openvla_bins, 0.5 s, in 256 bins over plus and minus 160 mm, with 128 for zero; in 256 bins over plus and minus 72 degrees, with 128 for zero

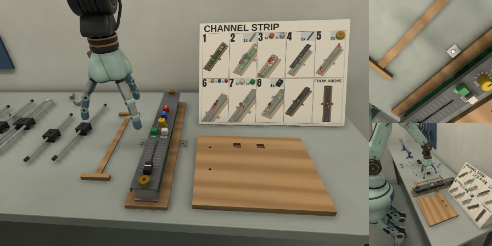R -158 -31 582, 5 83 56, 98 -14 12, 142, tips 0 -82 146, 71 41 147, -71 41 147. Base. Camera 404, -5 -83 -56

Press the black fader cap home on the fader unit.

106 112 159 126 102 110 255 128 128 128 128 128 128 128 128 128 128 128 128
